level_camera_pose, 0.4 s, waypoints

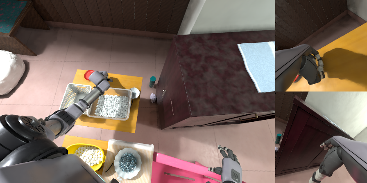R 379 685 -83, 9 97 22, 53 -24 82, 96, tips 15 -12 123, 26 105 124, 5 106 125, -16 106 122, -40 102 103. L -246 898 433, -2 99 -14, 6 -14 -99, 0, tips 15 -40 108, 21 -52 110, 5 -43 70, -11 -41 63, -27 -39 56. Base. Head 38 69. Camera 905, 0 93 36, 100 0 0
R595671229509597522553476582096t500500500i500500500m500500500r500500500l500500500 L438725358498599486506486401000t500500500i500500500m500500500r500500500l500500500 B500500500 E500500

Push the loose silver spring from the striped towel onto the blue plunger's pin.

L431725359498599486515486402000t500498500i500502499
